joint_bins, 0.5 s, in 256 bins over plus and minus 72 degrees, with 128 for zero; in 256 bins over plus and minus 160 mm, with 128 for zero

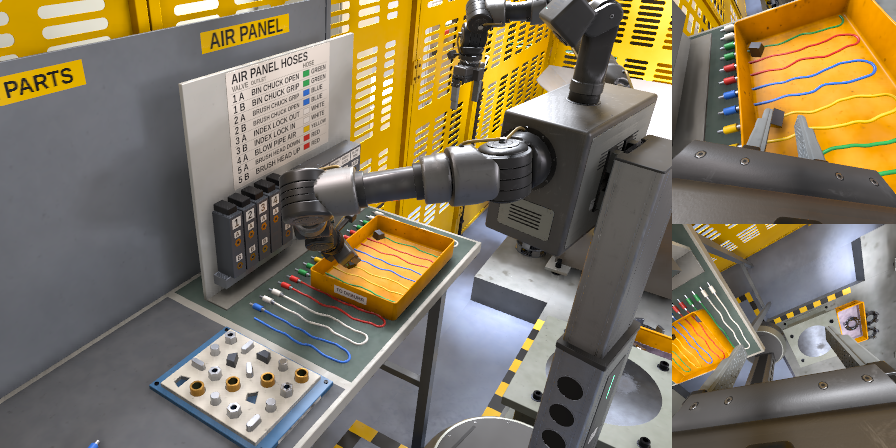R joints 129 36 -132 86 -75 32 132, 564 -386 366, 0 0 -100, 0 -100 0, 110. L joints 80 47 -125 96 -9 16 -149, 505 194 66, 10 -73 -68, -93 17 -33, 32. Torso joints 855. Base. Camera -390 1188 936, 60 -62 -50, -71 -70 2

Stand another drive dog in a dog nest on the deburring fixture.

128 128 128 128 128 128 128 255 121 120 129 113 131 135 125 74 128 128 128 128
